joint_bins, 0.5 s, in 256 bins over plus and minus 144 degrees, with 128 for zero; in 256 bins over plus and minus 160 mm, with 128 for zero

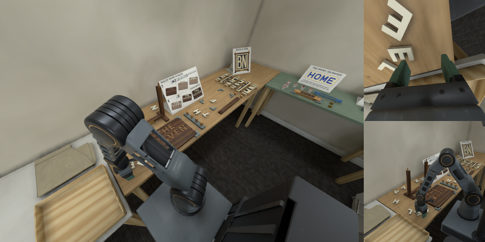R joints -22 32 126 1 22 127, 387 135 810, 0 0 -100, -96 26 0, 70. Torso joints 486. Base. Head -46 48. Camera -6 109 1513, 46 -49 -74, -72 -69 0

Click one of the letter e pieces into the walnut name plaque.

130 126 129 128 129 118 190 128 128 128 128 128 128
